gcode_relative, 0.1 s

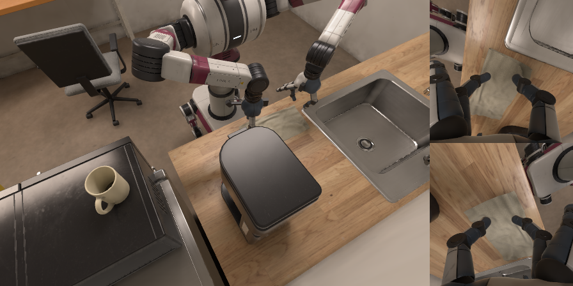R 468 -102 999, -1 1 -100, -91 42 1, 37, tips 0 -28 145, 23 102 129, 0 27 147, -23 103 129. L 484 142 999, 0 0 -100, 96 26 0, 38, tips 0 29 145, 23 -99 132, 0 -27 147, -23 -103 129. Camera 886 -437 1723, -47 20 -86, 46 88 -5

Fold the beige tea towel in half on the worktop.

T1 G91 G1 X5.0 Y3.7 Z9.1 A-0.2 B-0.1 C-3.5 S36.6
T2 G91 G1 X4.1 Y1.2 Z9.4 A0.0 B0.0 C-0.9 S37.8
